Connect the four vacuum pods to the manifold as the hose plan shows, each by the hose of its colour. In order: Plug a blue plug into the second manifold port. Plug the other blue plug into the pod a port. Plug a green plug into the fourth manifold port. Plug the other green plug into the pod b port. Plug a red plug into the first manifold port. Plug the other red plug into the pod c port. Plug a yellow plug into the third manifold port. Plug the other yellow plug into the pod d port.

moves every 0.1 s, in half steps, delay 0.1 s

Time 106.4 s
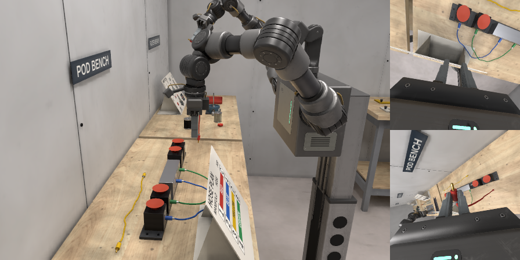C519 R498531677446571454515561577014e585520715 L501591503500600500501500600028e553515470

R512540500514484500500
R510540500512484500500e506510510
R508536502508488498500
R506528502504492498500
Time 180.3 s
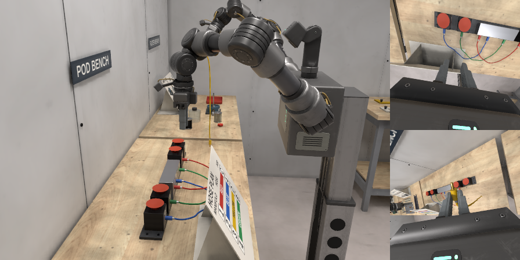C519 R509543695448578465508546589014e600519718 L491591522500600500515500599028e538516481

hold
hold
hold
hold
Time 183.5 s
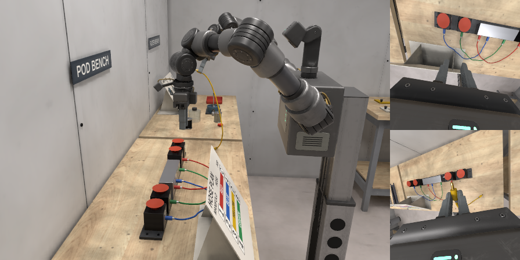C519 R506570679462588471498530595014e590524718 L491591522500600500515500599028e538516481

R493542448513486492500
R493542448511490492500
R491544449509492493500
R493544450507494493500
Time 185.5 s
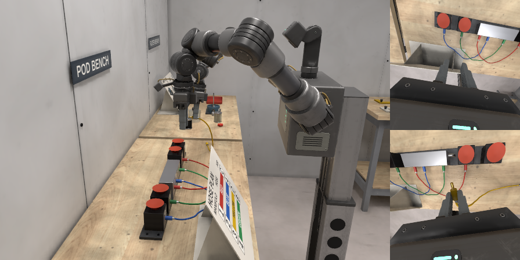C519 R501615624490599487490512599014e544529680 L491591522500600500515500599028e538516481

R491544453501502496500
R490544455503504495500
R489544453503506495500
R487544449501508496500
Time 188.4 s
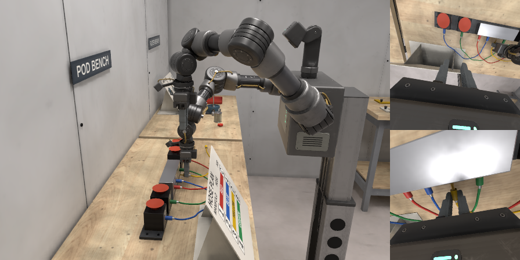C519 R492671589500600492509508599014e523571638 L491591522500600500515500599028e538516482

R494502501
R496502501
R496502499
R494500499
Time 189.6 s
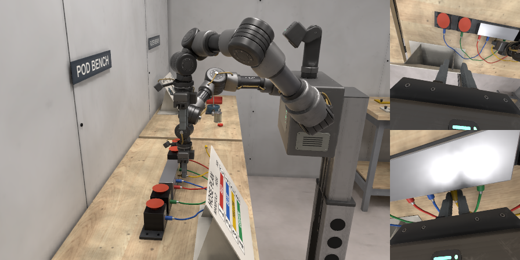C519 R489671589500600492509508599014e523572636 L491591522500600500515500599028e538516482

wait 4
R500498500
R498498498
R496498499
R494500501
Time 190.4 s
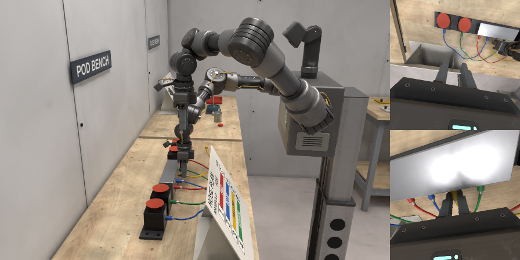C519 R489671589500600492509508599014e523572636 L491591522500600500515500599028e538516482

R492502501
R492502499
R492500499
R490500499
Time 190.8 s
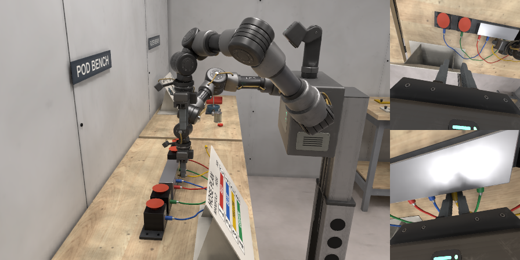C519 R488671589500600492509507599014e523572635 L491590522500600500515500599028e538516482

R490500499
R490500499
R490500499
R488500500
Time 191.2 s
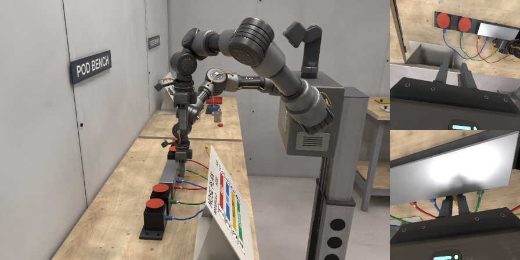C519 R487671589500600492509507599014e523572634 L491590522500600500515500599028e538516482

R486500500
R484500500
R482500500
R480502501e500508498
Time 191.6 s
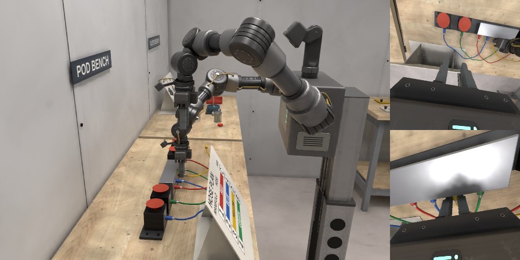C519 R486671589501600492509507599014e524573634 L492590522500600500515500599028e538516482

R480500501
Re502512500
hold
hold
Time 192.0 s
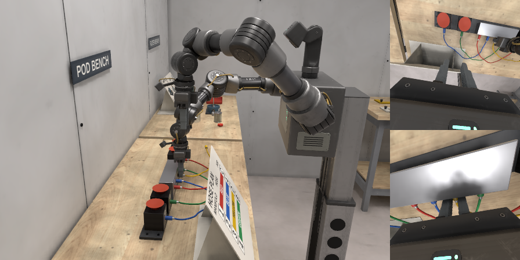C519 R485671589501600493509507599014e524574633 L492590522500600500515500599028e538516482

R488500500
R492500499
R496500501
R500500500
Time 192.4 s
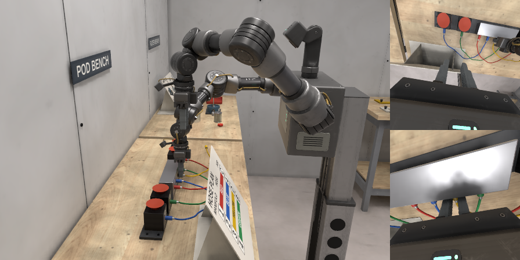C519 R485671589501600493509507599014e523575634 L491590522500600500515500599028e538516482

R504500497
R508500497
hold
hold
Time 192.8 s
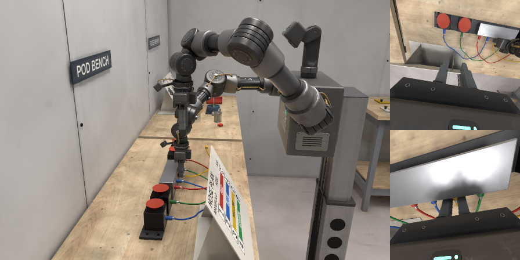C519 R485671589499600493509508599014e523574635 L491591522500600500515500599028e538516481

hold
hold
hold
R502498500500500500500
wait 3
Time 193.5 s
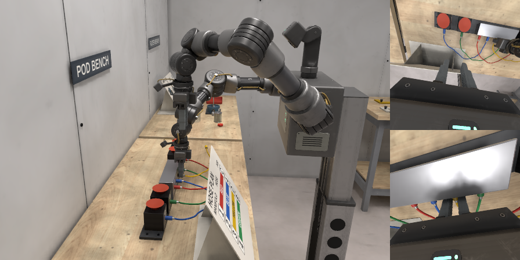C519 R485671589499600493509508599014e523574635 L491591522500600500515500599028e538516482

R502500500
hold
hold
hold
R500500500
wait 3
R500500500500500500514
R500500500500500500512
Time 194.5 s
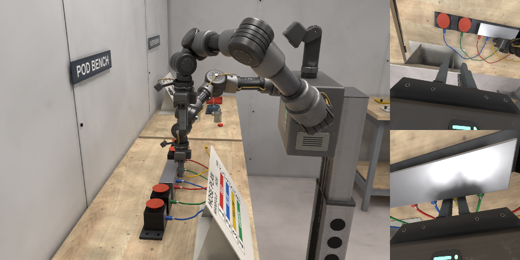C519 R485671589499600493509507599014e523574635 L491591522500600500515500599028e538516482

hold
hold
hold
hold
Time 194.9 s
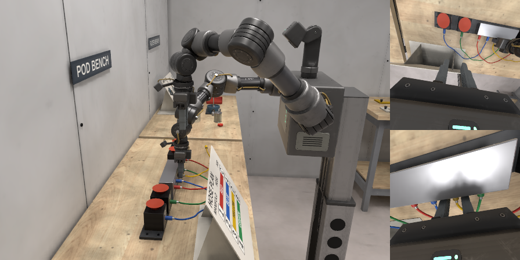C519 R485671589499600493509507599026e523574635 L491591522500600500515500599028e538516482

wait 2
R502498500
R504488499
R506476499500498498500
R506460499
R506448501
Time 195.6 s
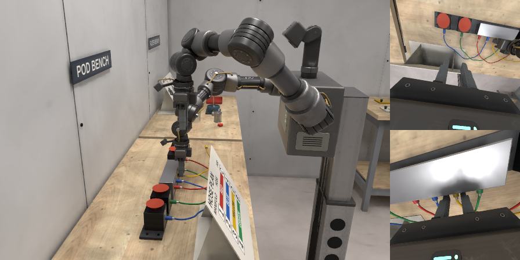C519 R486668589500600492508508599026e523572636 L491591522500600500515500599028e538516482

R506432503
R507422505
R514430526502508500500
R523450551502518500500
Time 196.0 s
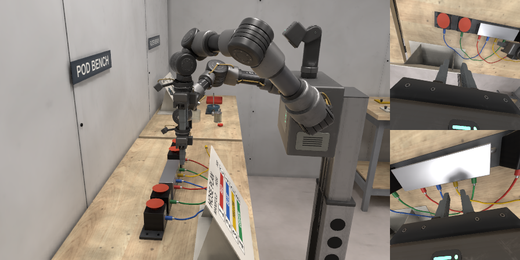C519 R487653590500600492509508599026e524563639 L491591522500600500515500599028e538516482

R528470571502526498500
R527482581500530498500
R527488581500530498500
R525488577502532498500e515486577
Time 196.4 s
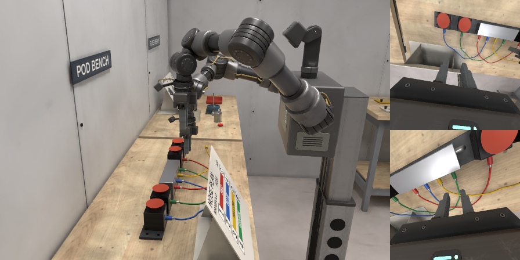C519 R493647605499600493528507596026e526557654 L491591522500600500515500599028e538516481

R525490575504532497500
R524492573504532499500
R527496577502532500500
R528496583502532498500
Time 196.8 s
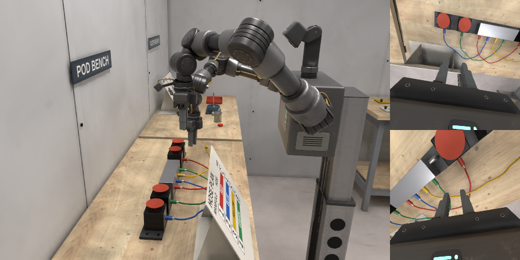C519 R498645621498600496550505587026e529555670 L491591522500600501515499599028e538516481

R528498583502530498500
R523500582502530498500e531496566
R519502580502528498500
R517504576502526498500
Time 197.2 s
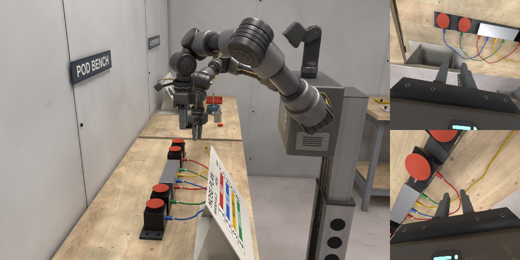C519 R504645638498600497568504573026e535555686 L491591522500600500515500599028e538516481

R519504578502524498500
R521504582502524498500
R522504586502524500500
R520508588502524500500
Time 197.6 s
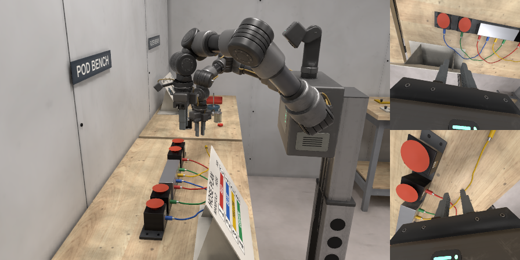C519 R508645655499600498580502559026e543556699 L491591522500600500515500599028e538516482

R520512584502522498500e544506553
R521516580502522498500
R521516578502522498500
R519518578500524498500
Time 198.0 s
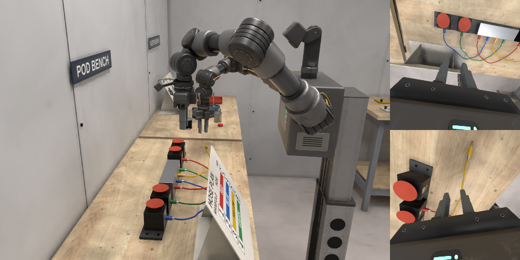C519 R512648673499600499589501545026e552558711 L491591522500600500515500599028e538516482

R517522578500526500500
R516530574502526500500
R513546563502526500500e523524523
R507562548502526500500
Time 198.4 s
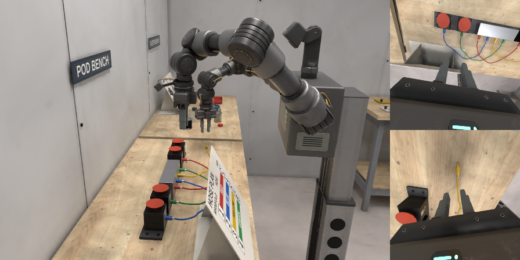C519 R516654689500600499596500527026e561563720 L491590522500600500515500599028e538516482

R504566530500522500500
R502560516500514500500
R499546510500510500500
R501532504500506500500
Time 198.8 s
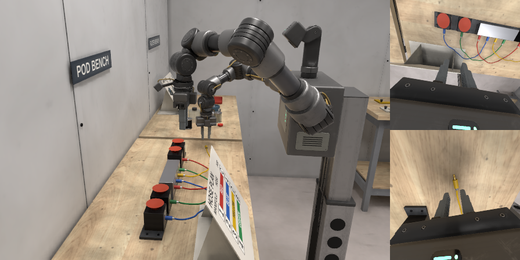C519 R517667695501600500599500514026e563570722 L491591522500600500515500599028e538516481

R500518502
hold
hold
hold
R500500500
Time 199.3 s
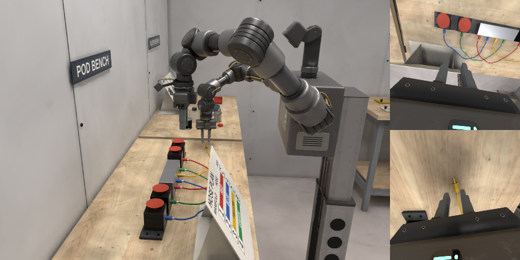C519 R516670696500600499599500512026e562573722 L491591522500600500515500599028e538516481

R502504500500502500500
R502508500
R502512500500502502500
R502512500
R504512499500502500500
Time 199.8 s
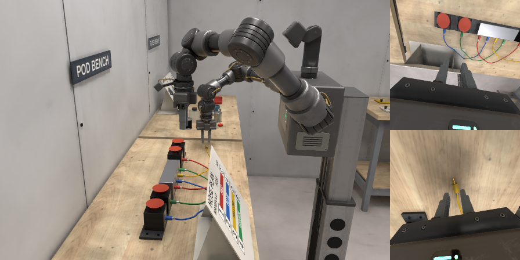C519 R517672696500600500599500511026e562574723 L491591522500600500515500599028e538516481

R502510502
R502510502
R502510502
R502512502502502502500
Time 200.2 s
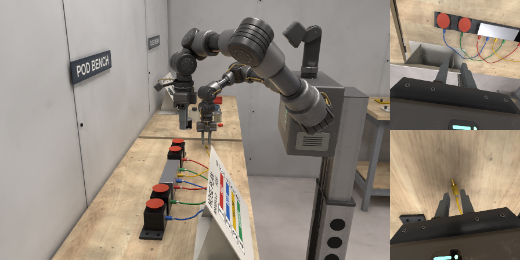C519 R517674696500600500600500510026e562575723 L491591522500600500515500599028e538516481

R502512502
R502512500
R500512500
R500512502
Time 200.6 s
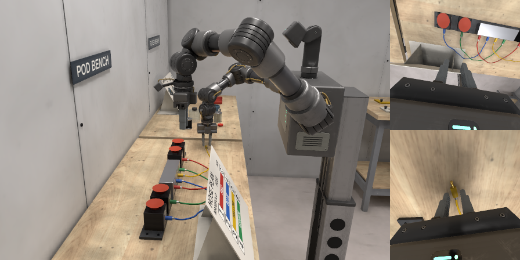C519 R518677696499600501600501509026e562577723 L491591522500600500515500599028e538516481

R500512502
R500512500
R500510500
R500506500
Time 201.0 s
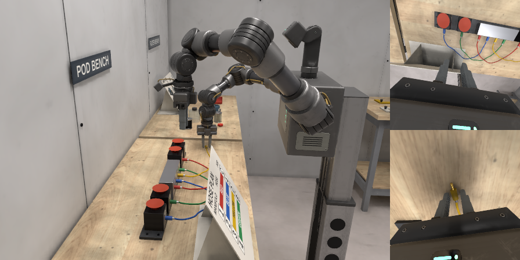C519 R518680696499600501600501509026e562578722 L491591522500600500515500599028e538516481

hold
hold
R500498500500500500475
hold
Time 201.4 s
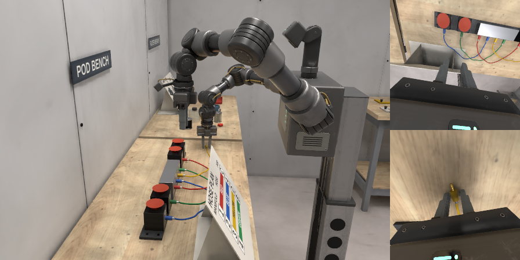C519 R518681696499600501600501509026e562579722 L491591522500600500515500599028e538516481

R500500500
hold
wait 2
R502492500
R502482500
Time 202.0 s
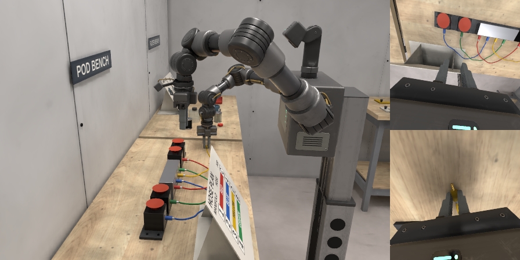C519 R517680696499600501600501509014e562579722 L491591522500600500515500599028e538516481

R502470498498498500500e502478502 Le500500500
R501464494498496498500
R499456492500494498500
R496450486500488500500
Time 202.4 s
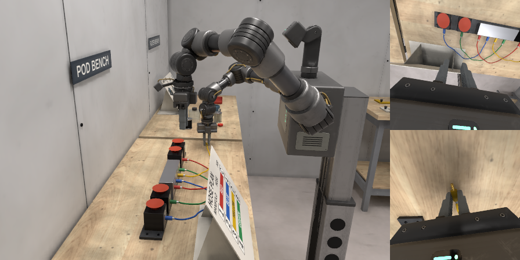C519 R518675696499600500599501510014e563575723 L491591522500600500515500599028e538516481

R493454481500482500500
R493462477500476500500
R490476473500472498500
R488486471500470500500
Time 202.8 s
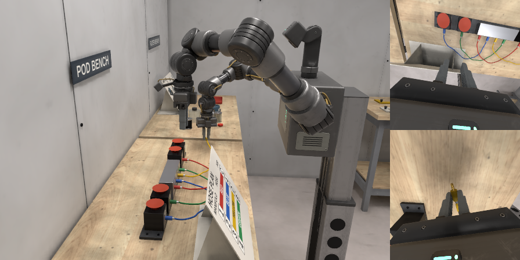C519 R517666692499600500597501523014e562570722 L491591522500600500515500599028e538516481

R488492471500470500500
R488494471498470500500
R488494471498470500500
R488494471500470500500
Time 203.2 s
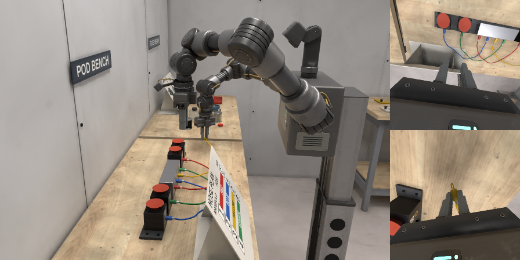C519 R514663686500600499590500543014e558568719 L491591522500600500515500599028e538516481

R488496471500470500500e477488477
R486498474500470500500
R484498474500470500500
R486498474500468500500
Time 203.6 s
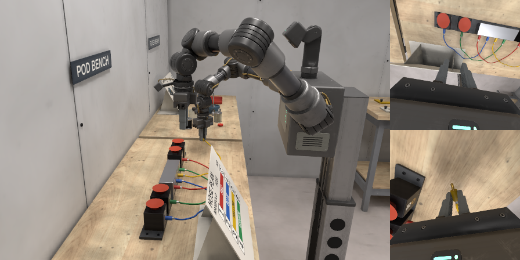C519 R511663680500600499578501563014e553566714 L491591522500600500515500599028e538516482

R486498474500470500500
R484496474500470500500
R484498472500470500500
R482500472500470502500
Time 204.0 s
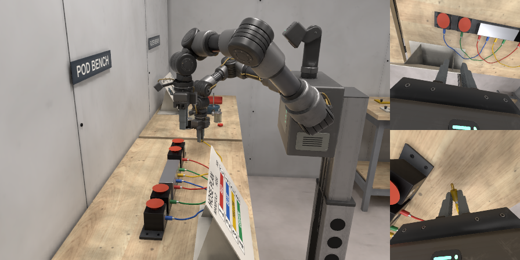C519 R508662675500600499562500579014e549565710 L491590522500600500515500599028e538516482

R482502470500470502500
R484504470500470500500
R483508468500470500500
R481510468498470500500
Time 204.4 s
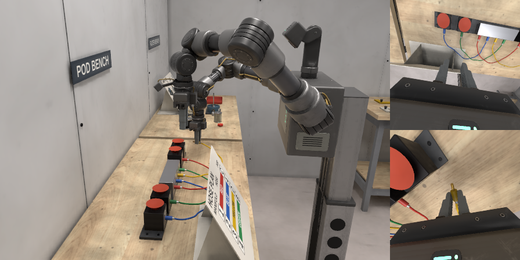C519 R504663669500600500543500591014e544565704 L491591522500600500515500599028e538516482

R477516469498468500500
R478522473500470500500
R478526475500474502500e475508463
R479524479500480502500
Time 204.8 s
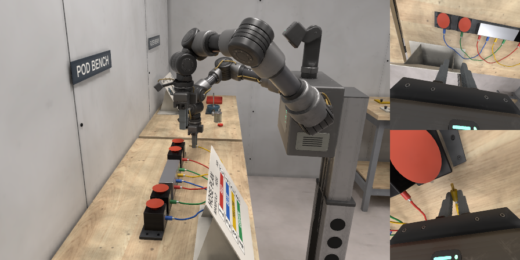C519 R500666662501600499521501598014e539567698 L491591522500600500515500599028e538516482

R482518486500486502500
R489514491500492500500
R493508495500496500500
hold
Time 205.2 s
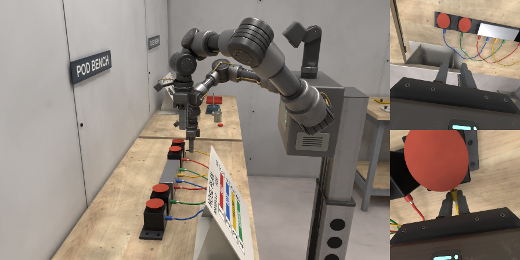C519 R496670659500600499510501600014e536569692 L491591522500600500515500599028e538516482

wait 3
R502498500
hold
hold
R498500500
R496500501
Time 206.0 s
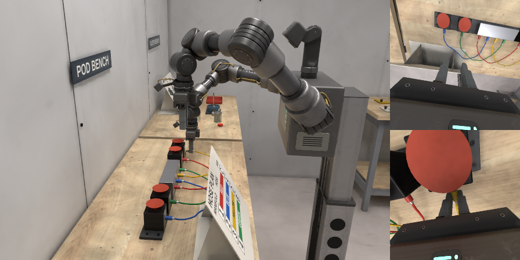C519 R496671659500600499509501600014e535569692 L491591522500600500515500599028e538516482

R496500501
R496498501
R496498501
hold
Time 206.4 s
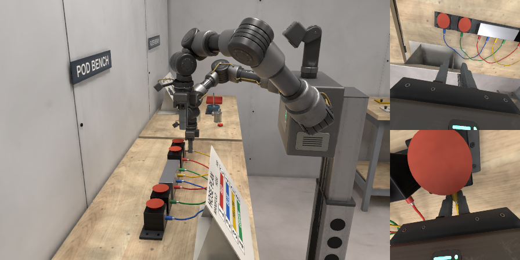C519 R495671659500600499509501600014e535569692 L491591522500600500515500599028e538516482

R496500501
R494500501
hold
hold
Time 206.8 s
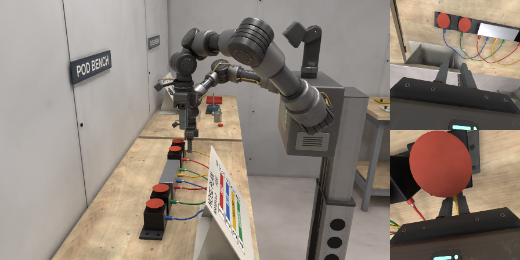C519 R494671659500600499509501600014e535569691 L491591522500600500515500599028e538516482

hold
R498500498
R498502498
R496502499
R494500499
R492500499
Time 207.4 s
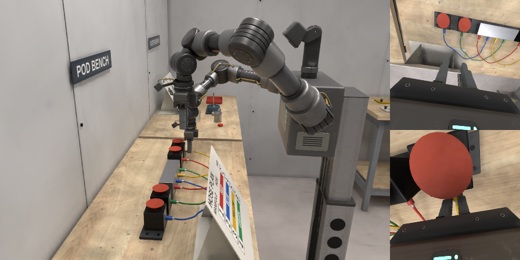C519 R494671659500600500509500600014e535569691 L491590522500600500515500599028e538516482

R492500499
R492500499
R492500499
R492500499
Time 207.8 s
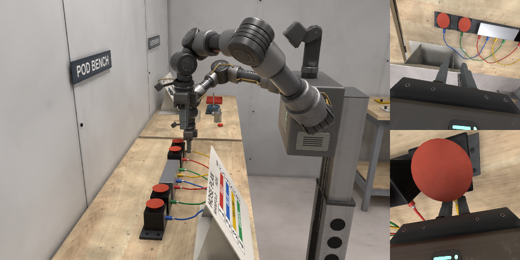C519 R493671659500600500509500600014e534570690 L491590522500600500515500599028e538516482

R492500499
R490500499
R490500499
R488500500
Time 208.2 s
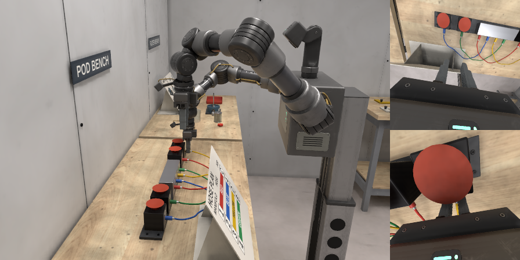C519 R492671659501600499509500600014e534570689 L491590522500600500515500599028e538516482

R486500500
R484500500
R482500499
R482500499
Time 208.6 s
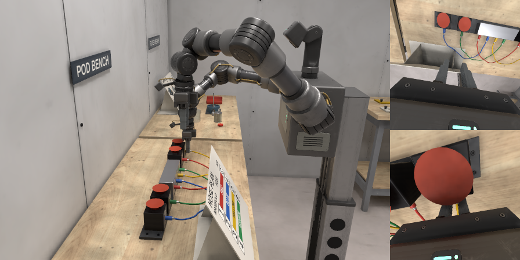C519 R491671659501600499509501600014e533570689 L492590522500600500515500599028e538516482

R484500498
hold
hold
hold
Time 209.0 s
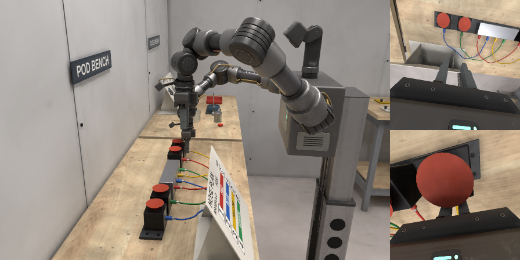C519 R491671659501600500509500600014e533570688 L492590522500600500515500599028e538516482

R490500497
R494500499
R496500499
R500500498
R504500497
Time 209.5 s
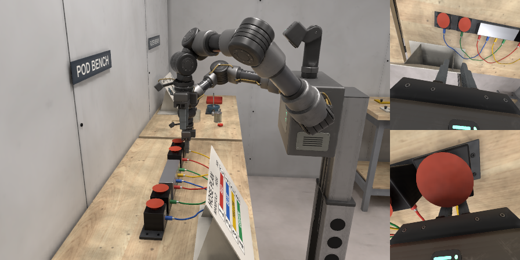C519 R491671659501600500509500600014e533570689 L491590522500600500515500599028e538516481

R505498495
hold
hold
hold
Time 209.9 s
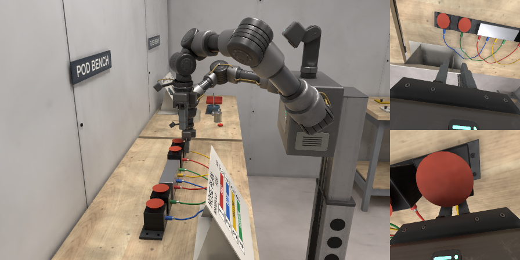C519 R491671659500600500509500600014e534570689 L491591522500600500515500599028e538516481

hold
hold
R502498500500500500500
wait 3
R500500500
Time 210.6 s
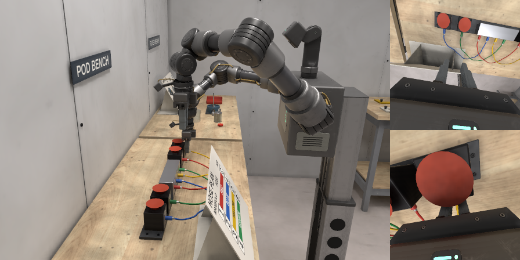C519 R491671659500600500510500600014e534570689 L491591522500600500515500599028e538516482

hold
hold
hold
R500500500500500500540 L500500500500500500540
R502500500500500500540 L500500500500500500540
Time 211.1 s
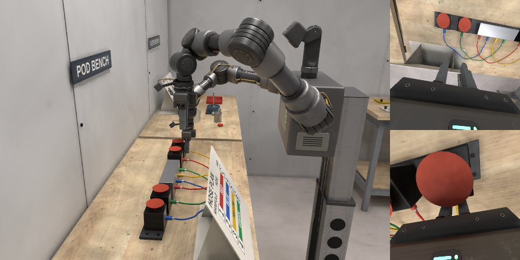C519 R491671659500600500509500600014e534570689 L491591522500600500515500599028e538516482

R502500500500500500540 L500500500500500500540
R500500500500500500540 L500500500500500500540
R500500500500500500540 L500500500500500500540
R500500500500500500540 L500500500500500500539
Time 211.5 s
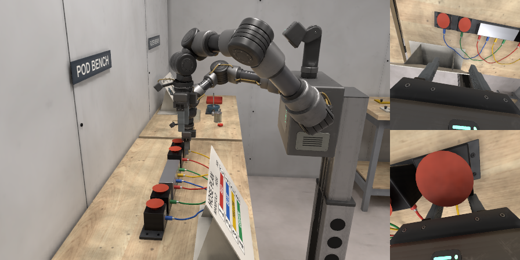C519 R491671659500600500509500600055e534570689 L491591522500600500515500599079e538516482

R500498500500500500540
R500498500500500500534
hold
hold
